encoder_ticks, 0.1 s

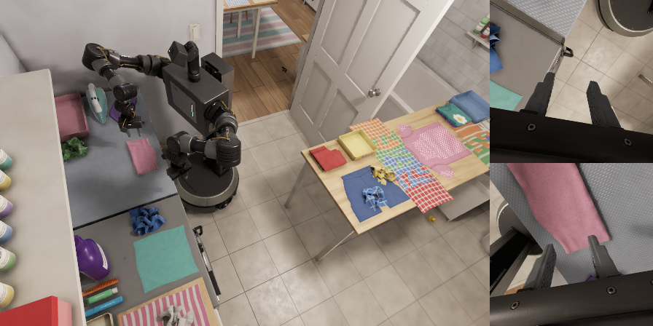R joints 121 12 -104 119 -69 22 -38, 422 -76 1007, 1 0 -100, 82 -57 1, 44. L joints 133 47 -123 131 -72 21 78, 407 317 1002, 0 0 -100, -100 4 0, 44. Torso joints 680. Base. Camera 761 973 2238, -45 -34 -83, -71 70 9
3421,2188,868,3401,1261,2300,1612,44,3556,2581,650,3544,1234,2286,2932,44,680,0,0,2048

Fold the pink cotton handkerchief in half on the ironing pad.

3405,2197,867,3422,1257,2272,1722,44,3556,2581,650,3544,1234,2285,2931,44,680,0,0,2048
